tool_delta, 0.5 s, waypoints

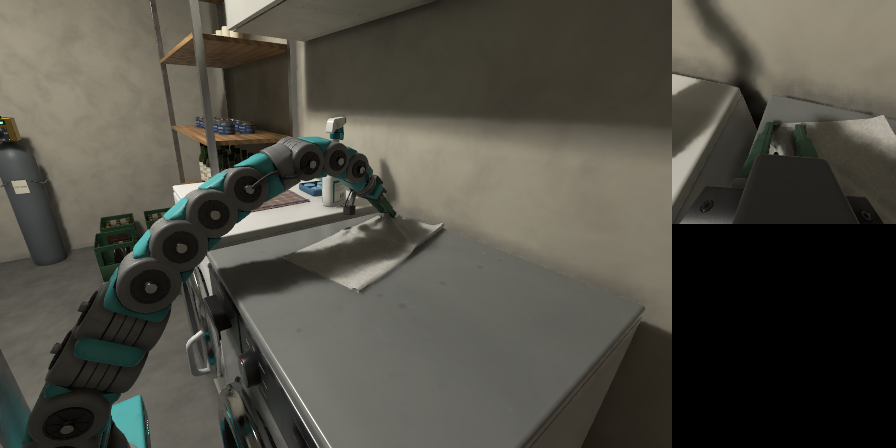R 154 289 846, 54 67 51, 68 1 -73, 31. Camera 1155, 1 37 93, 100 -2 0

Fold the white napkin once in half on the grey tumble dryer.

R499498502500499500499
